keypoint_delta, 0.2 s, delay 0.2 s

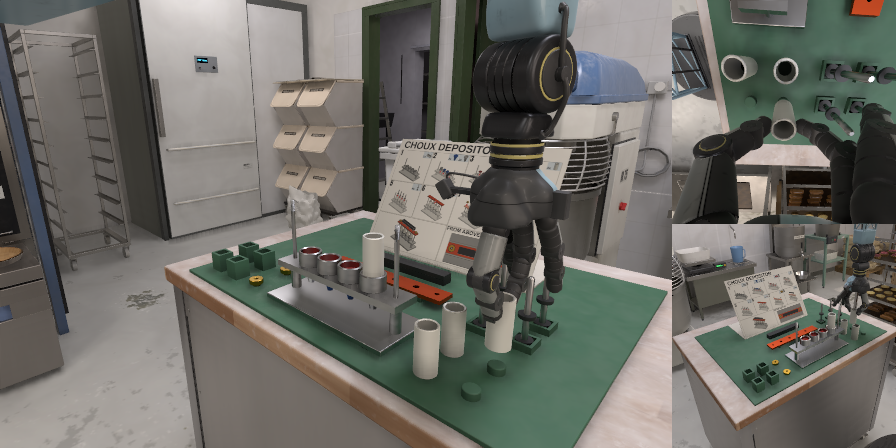R 216 256 506, 1 100 1, 72 -1 69, 28, tips 0 -27 175, 30 108 170, 0 24 178, -30 98 175. Camera 1277, -1 28 96, 100 2 0

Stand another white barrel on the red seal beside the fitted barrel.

R480401517509500510488500490t500514496i500501499m500479493r500497502
